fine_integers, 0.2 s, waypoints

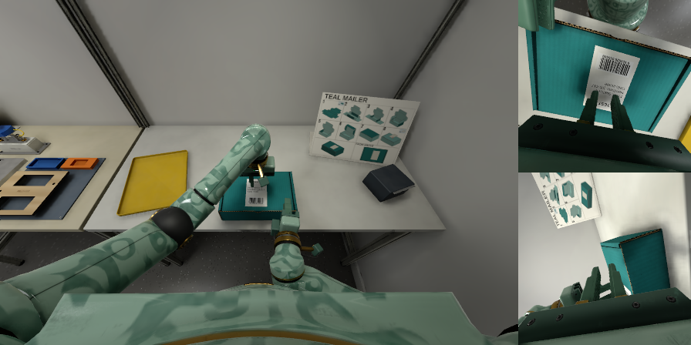R 373 -91 976, 96 -12 -27, -26 7 -96, 16. L 464 6 967, 2 -1 -100, -1 100 -1, 24. Base. Head 0 52. Camera 105 0 1493, 61 0 -79, 0 -100 0
37348,-9140,97630,-12988,15323,-11182,1615,46385,559,96685,-221,31255,-108,2375,0,0,0,-37,9119

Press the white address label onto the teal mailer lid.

37435,-12730,99083,-13128,17229,-9808,1615,45516,551,95548,-227,31304,-61,2375,8,0,-1,-10,9121
